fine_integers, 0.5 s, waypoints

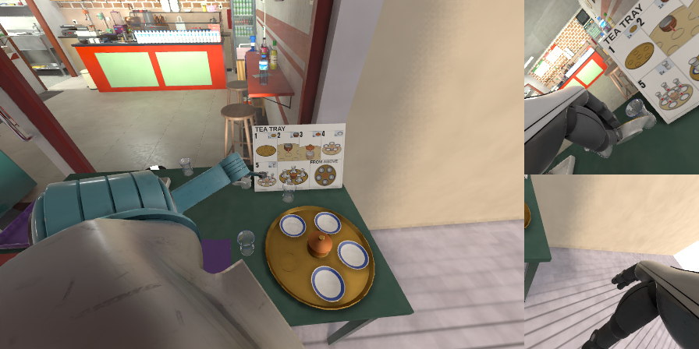R 383 -277 211, 0 0 -100, 100 0 0, 96, tips 15 -12 123, 21 106 124, 4 106 125. L 349 554 164, 9 19 -98, -44 -87 -21, 0, tips 15 -42 123, 20 -54 124, 5 -58 123. Base. Head 52 42. Camera 84 66 673, 46 59 -67, 79 -62 0
38276,-27663,21055,-22207,-22220,11,9600,1503,-1191,12311,2122,10562,12426,404,10615,12531,34931,55424,16396,-28561,6802,-664,0,1539,-4193,12283,2041,-5438,12439,462,-5808,12310,0,0,0,9077,7333

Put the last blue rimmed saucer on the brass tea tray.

38287,-27667,21068,-22208,-22221,2,9600,1501,-1189,12311,2123,10560,12426,403,10614,12531,36564,35730,14140,-27960,9070,-930,0,1738,-4885,12064,1997,-4524,12059,464,-5596,12204,1,-4,1,9072,7332
